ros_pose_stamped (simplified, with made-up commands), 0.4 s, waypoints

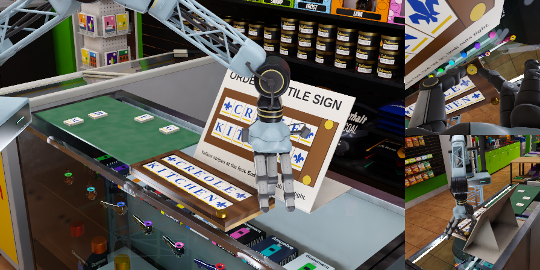R 881 -73 57, 0 -2 -100, 21 -98 2, 28, tips 0 -27 176, 30 115 165, 0 24 178, -30 117 164. Camera 817 -1238 678, -7 92 -39, 100 8 1
pose: {position: {x: 0.8806, y: -0.0734, z: 0.0565}, orientation: {x: 0.995, y: 0.103, z: -0.003, w: 0.009}}
gripper: {position: 0.0284}
thumb: {thumb_x: 0.0000, thumb_y: -0.0275, thumb_z: 0.1759}
index: {index_x: 0.0303, index_y: 0.1148, index_z: 0.1652}
middle: {middle_x: 0.0000, middle_y: 0.0243, middle_z: 0.1778}
ring: {ring_x: -0.0303, ring_y: 0.1171, ring_z: 0.1636}

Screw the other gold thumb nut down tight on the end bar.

pose: {position: {x: 0.8815, y: -0.0727, z: 0.0536}, orientation: {x: 0.884, y: 0.467, z: 0.001, w: 0.007}}
gripper: {position: 0.0293}
thumb: {thumb_x: 0.0000, thumb_y: -0.0276, thumb_z: 0.1758}
index: {index_x: 0.0303, index_y: 0.1248, index_z: 0.1574}
middle: {middle_x: 0.0000, middle_y: 0.0250, middle_z: 0.1778}
ring: {ring_x: -0.0303, ring_y: 0.1239, ring_z: 0.1582}
